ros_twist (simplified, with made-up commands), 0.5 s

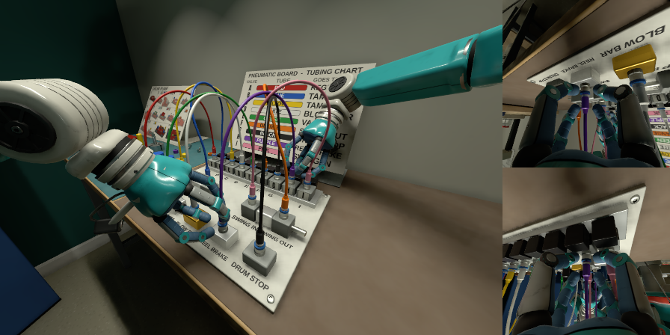R 533 -111 75, -35 54 -77, -89 6 45, 35, tips 0 -23 123, 22 0 123, 0 26 124, -23 0 123. L 383 62 63, 23 -60 -76, 47 75 -46, 32, tips 0 23 123, 22 0 123, 0 -23 123, -23 0 123. Base. Head 0 25. Camera 169 0 252, 91 0 -43, 0 -100 0

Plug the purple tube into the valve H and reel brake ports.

right_twist: {linear: {x: 0.029, y: -0.039, z: 0.099}, angular: {x: 0.00, y: 0.00, z: -0.03}}
right_gripper: {position: 0.033}
right_thumb: {thumb_x: 0.000, thumb_y: 0.000, thumb_z: 0.000}
right_index: {index_x: 0.000, index_y: 0.000, index_z: 0.000}
right_middle: {middle_x: 0.000, middle_y: -0.004, middle_z: -0.001}
right_ring: {ring_x: 0.000, ring_y: 0.000, ring_z: 0.000}
left_twist: {linear: {x: -0.016, y: 0.048, z: 0.070}, angular: {x: 0.03, y: 0.00, z: -0.05}}
left_gripper: {position: 0.032}
left_thumb: {thumb_x: 0.000, thumb_y: 0.000, thumb_z: 0.000}
left_index: {index_x: 0.000, index_y: 0.000, index_z: 0.000}
left_middle: {middle_x: 0.000, middle_y: 0.000, middle_z: 0.000}
left_ring: {ring_x: 0.000, ring_y: 0.000, ring_z: 0.000}
cmd_vel: {linear: {x: 0.000, y: 0.000}, angular: {z: 0.000}}
head: {pan: 0.00, tilt: 0.00}
